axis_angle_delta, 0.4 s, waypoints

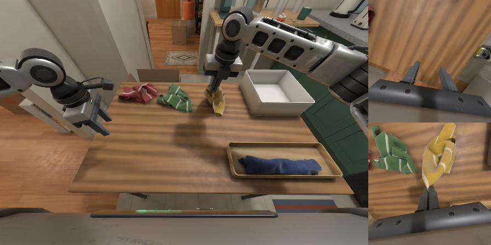R 502 -114 1025, 6 9 -99, 3 -100 -9, 2. L 350 266 992, 0 -10 -99, -97 -24 2, 50. Base. Head 0 54. Camera 113 0 1338, 58 0 -81, 0 -100 0

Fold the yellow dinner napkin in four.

right position: -2.4 0.6 4.8; rotation: 0.18 -0.20 0.96 13.6; gripper: 0.0
left position: 0.2 -0.5 0.7; rotation: -0.72 -0.08 -0.69 4.2
base: 0.1 0.0 0.0
